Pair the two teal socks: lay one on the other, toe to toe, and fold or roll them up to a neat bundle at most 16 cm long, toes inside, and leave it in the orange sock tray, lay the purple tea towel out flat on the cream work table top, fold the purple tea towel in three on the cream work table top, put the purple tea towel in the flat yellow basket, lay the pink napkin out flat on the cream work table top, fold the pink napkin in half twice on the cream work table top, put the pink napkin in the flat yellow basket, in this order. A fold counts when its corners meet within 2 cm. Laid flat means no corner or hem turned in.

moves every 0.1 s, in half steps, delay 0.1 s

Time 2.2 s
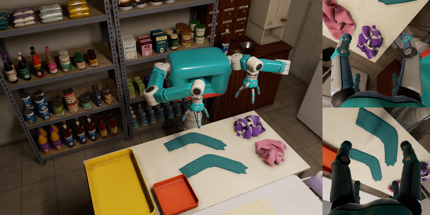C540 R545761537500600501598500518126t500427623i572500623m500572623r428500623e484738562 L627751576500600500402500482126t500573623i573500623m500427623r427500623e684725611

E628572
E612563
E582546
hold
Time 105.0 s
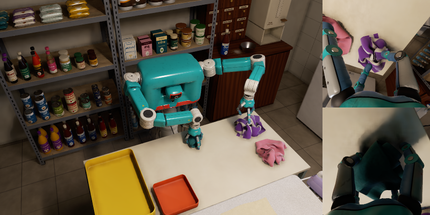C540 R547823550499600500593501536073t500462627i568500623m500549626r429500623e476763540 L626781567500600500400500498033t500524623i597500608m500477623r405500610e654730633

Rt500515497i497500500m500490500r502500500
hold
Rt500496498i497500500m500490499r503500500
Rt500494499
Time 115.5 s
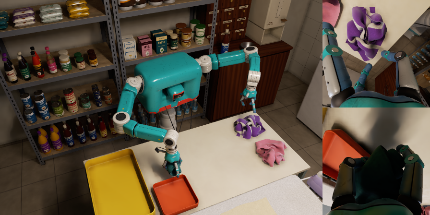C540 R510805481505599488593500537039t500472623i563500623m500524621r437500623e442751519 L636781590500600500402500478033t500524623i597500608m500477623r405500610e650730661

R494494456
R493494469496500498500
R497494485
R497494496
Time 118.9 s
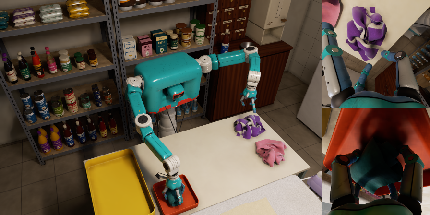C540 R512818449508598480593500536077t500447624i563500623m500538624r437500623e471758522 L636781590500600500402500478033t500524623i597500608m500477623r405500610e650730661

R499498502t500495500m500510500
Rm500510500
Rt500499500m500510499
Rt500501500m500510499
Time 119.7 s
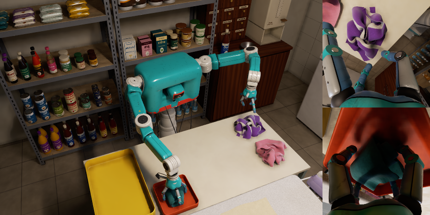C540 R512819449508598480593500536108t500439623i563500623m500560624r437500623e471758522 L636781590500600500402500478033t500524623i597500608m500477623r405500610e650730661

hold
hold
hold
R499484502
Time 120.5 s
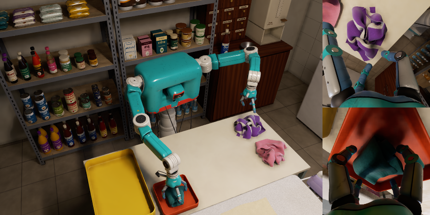C540 R511813450508598480593500536109t500439623i563500623m500561623r437500623e465755520 L636781590500600500402500478033t500524623i597500608m500477623r405500610e650730661

R499448515
R496450516
R495452518
R495462518
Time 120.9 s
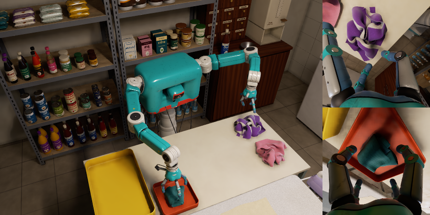C540 R511804452508598480593500536109t500439623i563500623m500561623r437500623e460750519 L636781590500600500402500478033t500524623i597500608m500477623r405500610e650731661

R496472516
R497484510
hold
hold
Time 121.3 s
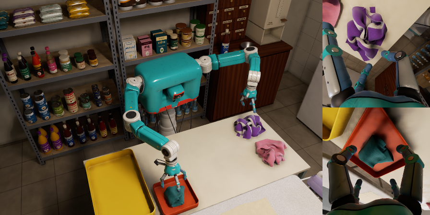C540 R510798455508598480593500536109t500439623i563500623m500561623r437500623e456747519 L636781590500600500402500478033t500524623i597500608m500477623r405500610e650731661

hold
B500500495
B500500482
R497496501 B500500466
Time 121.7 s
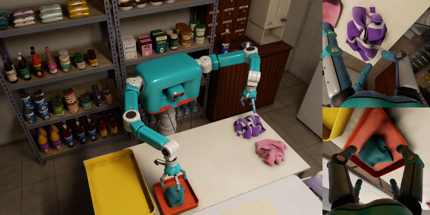C540 R509798455507598480594500535109t500439623i563500623m500561623r437500623e454747520 L636781589500600500402500479033t500524623i597500608m500477623r405500610e651730658

L497496501 B500499460
R496498500 B500497469
R500498500
R504496501
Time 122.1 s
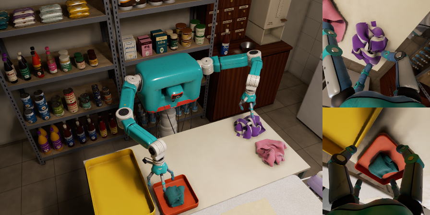C540 R493798456506598479596500526109t500439623i563500623m500561623r437500623e445747525 L632781578500600500401500488033t500524623i597500608m500477623r405500610e653731647

hold
L499496504
hold
hold
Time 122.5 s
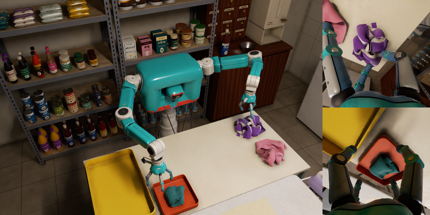C540 R492798456506598479597500526109t500439623i563500623m500561623r437500623e445747525 L631781577500600500401500489033t500524623i597500608m500477623r405500610e653730646

hold
R499496502t500495500i524500492m500505500r476500492 B500500500
Rt500489500i529500489m500511500r471500489
Rt500490500 L499498502
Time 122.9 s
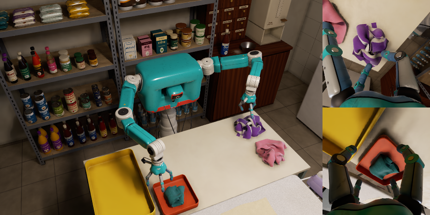C540 R492798456506598479597500526111t500437623i568500622m500562623r431500622e445747525 L631781577500600500401500489033t500524623i597500608m500477623r405500610e653730646

Ri513500492m500506500r488500492
Ri508500494r493500494
hold
hold
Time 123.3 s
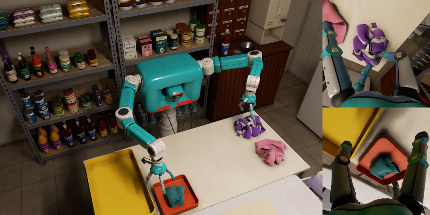C540 R492798456505598479597500526126t500427623i594500610m500573623r407500611e445747525 L631781577500600500401500489033t500524623i597500608m500477623r405500610e653730646

hold
hold
R510492517502498501500t500505500m500495500 L518498514500496500500t500499500m500501500
R520488536504496501500t500512500m500488500 L538502528500492500500
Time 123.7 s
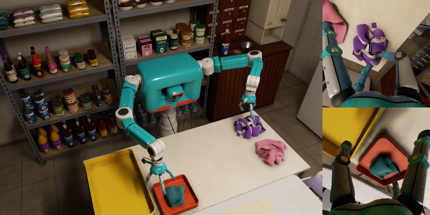C540 R492798456505598479597500526126t500428623i596500609m500573623r404500608e445747525 L632781577500600500401500489033t500524623i597500608m500477623r405500610e653730648

R532480556504492501500t500512500m500488500 L558508544500488500500
R539476569506490502500t500510500m500489500 L567514552500484500500
R540474578507490503500t500506500m500489500 L567520552500482500500
R537474581508492501500t500505500m500489500 L564528551500482500500
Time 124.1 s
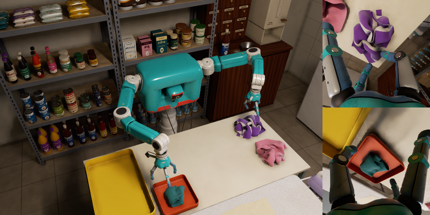C540 R499795467505598483595501531105t500441624i596500609m500560623r404500608e443746525 L643783585500600500402500480031t500523623i597500608m500478623r405500610e653729657

R532476583508494501500t500505500m500489500 L561530548500482500500
R529476585509496504500t500506500m500489500 L556532544499480497500
R526476588509496504500t500507500m500489500e497486501 L545534537499480497500
R524478591510498502500t500508500m500488500 L536536534500482500500
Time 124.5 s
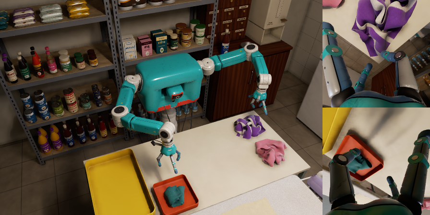C540 R506790485504599489594500535085t500448624i596500609m500547623r404500608e441744525 L656791595500600500406500466031t500523623i597500608m500478623r405500610e652728667

R521480594509500504500t500508500m500489500 L526538532500484500500
R518484595509500504500t500508500m500495500 L519544529500484500500
R518484591509500504500t500510500m500495500 L515548523500486500500
R515484583509500504500t500503499m500497499e509492499 L512550520500490500500
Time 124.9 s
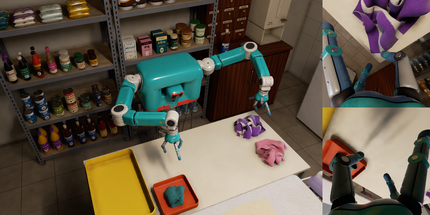C540 R512786507501600496593500536062t500459624i596500609m500535624r404500608e441742525 L663802602500600500412500453031t500523623i597500608m500478623r405500610e651728671

R510486566507500503500t500505498i499500501m500489497r501500502 L507542514500492500500
R505488547t500504500i500500499m500499500r499500500 L503528508500494500500
R500490526503500499500 L499512502
Rt500504501i501500499
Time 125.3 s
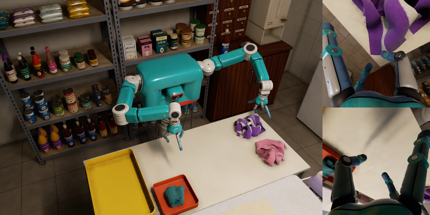C540 R514784519500600499593501536050t500465623i596500609m500528622r404500609e442741525 L665810605500600500414500449031t500523623i597500608m500478623r405500610e651731671

hold
Ri502500498 L499496502
Ri503500497
hold
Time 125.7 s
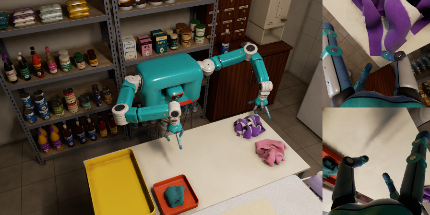C540 R513784520500600500593500536050t500468623i594500610m500531623r403500608e442741525 L664810605500600500414500449031t500523623i597500608m500478623r405500610e651731671

Ri502500498 L499502502
L499512502
L499522502
L501530503
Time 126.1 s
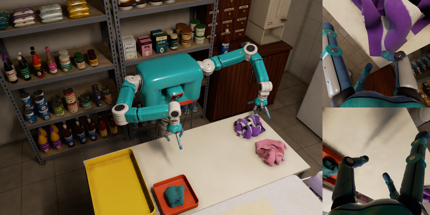C540 R513784521500600500593500536049t500468623i593500611m500531623r403500608e442741525 L664813605500600501414500449031t500523623i597500608m500478623r405500610e652732670

L501534503e504506489
Ri502500498 L499534502
L497528501
L499524504
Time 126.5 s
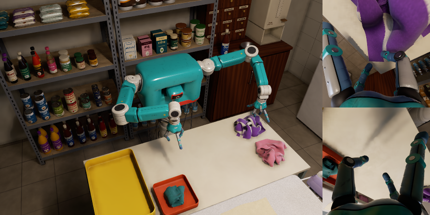C540 R513784520500600500593500536049t500468623i593500611m500531623r403500608e442741525 L665820605500600501414500449031t500523623i597500608m500478623r405500610e653734668

Ri502500498 L499514502
L499504502
Ri502500498 L499500502
Ri504500496 Lm500499500
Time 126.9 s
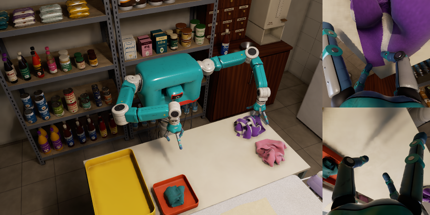C540 R513784521500600500593500536049t500468623i592500612m500531623r403500608e442741525 L664823605500600500414500449031t500523623i597500608m500478623r405500610e653735667

hold
Lt500498500m500501501
Lt500495500m500504501
Lt500495500
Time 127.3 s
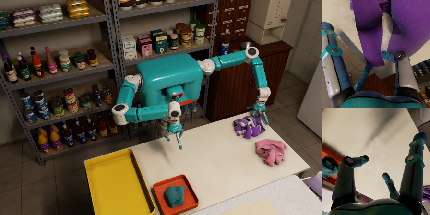C540 R513784521500600500593500536049t500468623i592500612m500531623r403500608e442741525 L664823605500600500414500449031t500522623i597500608m500478623r405500610e653735667

Lt500495500m500505500
Lt500495500m500505500
Lt500495500m500505500
Lt500495500m500504500
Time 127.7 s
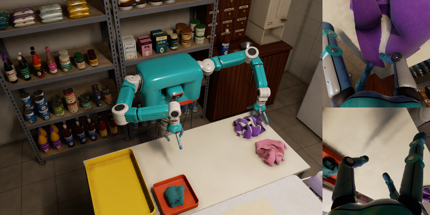C540 R513784520500600500593500536049t500468623i592500612m500531623r403500608e442741525 L664823605500600500414500449017t500515623i597500608m500484623r405500610e653735667

Lt500495500m500504500
Lt500495500m500504500
Lt500495500m500504500r499500499
Lt500496500m500504500
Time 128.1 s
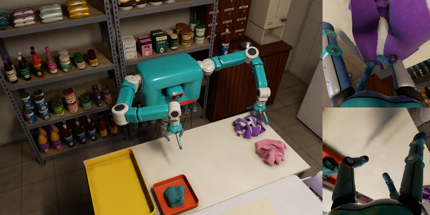C540 R513784520500600500593500536049t500468623i592500612m500531623r403500608e442741525 L664823605500600500414500449007t500509623i597500608m500489623r405500610e653735667

Lt500496500m500504500
Lt500495500m500504500
Lt500495500m500505500r498500498
R502496501 Lt500497498m500503498
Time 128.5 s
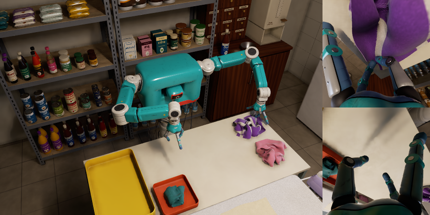C540 R513784521500600500593500536049t500468623i592500612m500531623r403500608e442741525 L664823605500600500414500449001t500506624i597500608m500491624r406500610e653735667

Lt500487492i497500503m500517490r500500499
Lt500479486i495500504m500528480r502500502
Lt500475482i495500504m500533474r504500503
Li495500504r505500504
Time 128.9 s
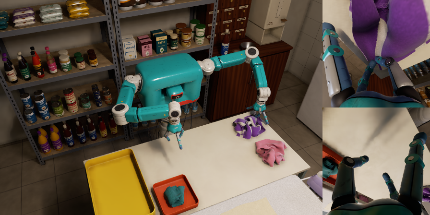C540 R513784520500600500593500536049t500468623i592500612m500531623r403500608e442741525 L664823605500600500414500449000t500504624i593500611m500492623r408500613e653735667

Lt500476482i495500504r505500503
Li495500504r505500504
L500494504i494500504r504500503
L499486504i494500504r505500503
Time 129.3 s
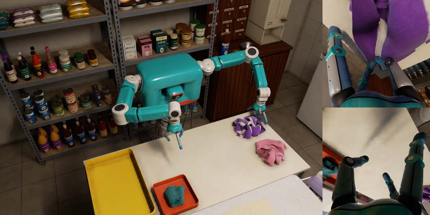C540 R513784520500600500593500536049t500468623i592500612m500531623r403500608e442741525 L664823605500600500414500449000t500504624i588500615m500492623r414500616e653735667

R499496502 L498474499i495500503r502500501
L497464497i495500503
L496458494r502500501
L493458495i497500502m500531475
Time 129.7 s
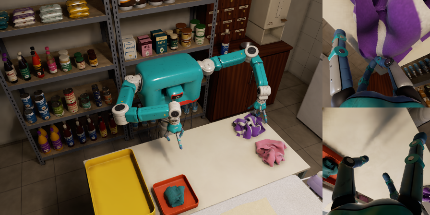C540 R513784520500600500593500536049t500468623i592500612m500531623r403500608e442741525 L664819605500600500414500449000t500504624i582500619m500493623r417500619e652733669

L490458494r503500502
L488456491r503500501
L485456488i500500499r502500501
L484458487i501500499
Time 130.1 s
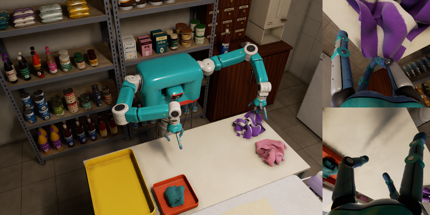C540 R513784520500600500593500536049t500468623i592500612m500531623r403500608e442741525 L662809603500600500414500449000t500503623i580500621m500494623r421500621e651730670

L484458487i500500499r502500501
L484460485i497500501
L487468489i496500502
L490476494
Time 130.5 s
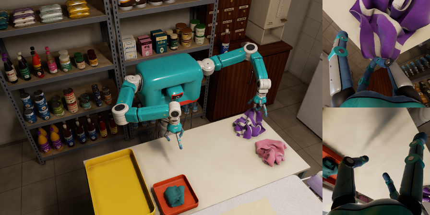C540 R513784520500600500593500536049t500468623i592500612m500531623r403500608e442741525 L659802600500600500414500449000t500503623i579500620m500494623r422500621e651729669

L494486498i498500501r501500500
hold
Lr501500500
Lr501500500
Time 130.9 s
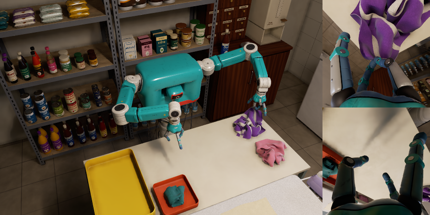C540 R513784520500600500593500536049t500468623i592500612m500531623r403500608e442741525 L658799599500600500414500449000t500503623i576500622m500494623r424500622e651729669

hold
hold
hold
hold
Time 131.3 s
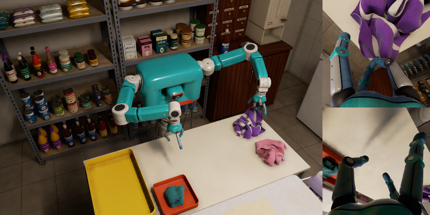C540 R514784520500600500593500536049t500468623i592500612m500531623r403500608e442741525 L658800599500600501414500449000t500503623i575500622m500494623r425500622e651729669

hold
hold
hold
hold
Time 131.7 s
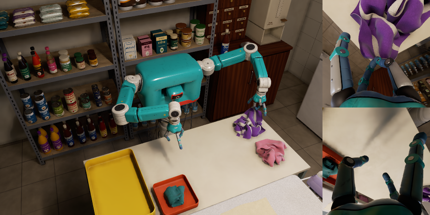C540 R514784520500600500593500536049t500468623i592500612m500531623r403500608e442741525 L658799599500600500414500449000t500503623i575500622m500494623r425500622e651729669

hold
hold
hold
hold
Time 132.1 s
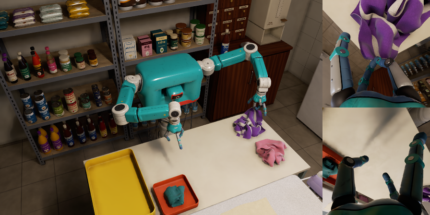C540 R514784520500600500593500536049t500468623i592500612m500531623r403500608e442741525 L658799599500600500414500449000t500503623i575500622m500494623r425500622e651729669

hold
hold
hold
hold
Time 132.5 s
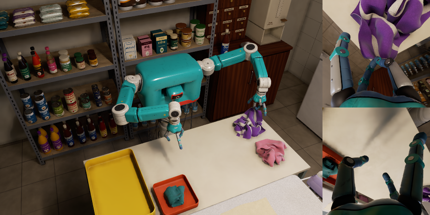C540 R514784520500600500593500536049t500468623i592500612m500531623r403500608e442741525 L658799599500600500414500449000t500503623i575500622m500494623r425500622e651729669

hold
hold
hold
hold
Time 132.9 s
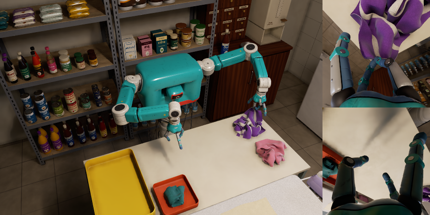C540 R514784520500600500593500536049t500468623i592500612m500531623r403500608e442741525 L658799599500600500414500449000t500503623i575500622m500494623r425500622e651729669

hold
hold
hold
hold
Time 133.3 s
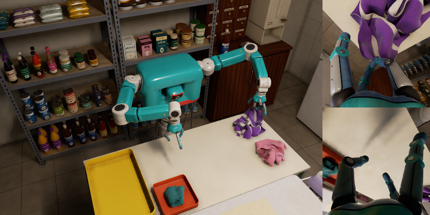C540 R514784520500600500593500536049t500468623i592500612m500531623r403500608e442741525 L658799599500600500414500449000t500503623i575500622m500494623r425500622e651729669

hold
hold
hold
hold
